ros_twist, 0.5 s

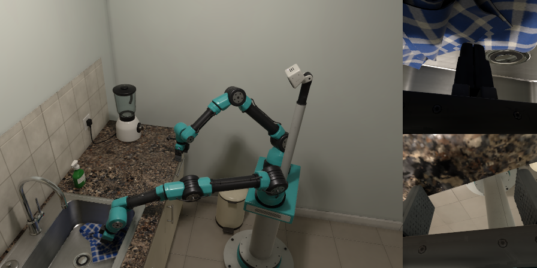R 614 92 925, 0 0 -100, 0 -100 0, 94. L 764 751 795, 43 15 -89, -32 95 1, 0. Camera 13 1561 2135, 26 -80 -55, -94 -34 5

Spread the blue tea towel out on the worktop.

right_twist: {linear: {x: 0.000, y: 0.000, z: 0.000}, angular: {x: 0.00, y: 0.00, z: 0.00}}
right_gripper: {position: 0.094}
left_twist: {linear: {x: -0.001, y: 0.001, z: -0.029}, angular: {x: -0.01, y: 0.00, z: -0.02}}
left_gripper: {position: 0.026}
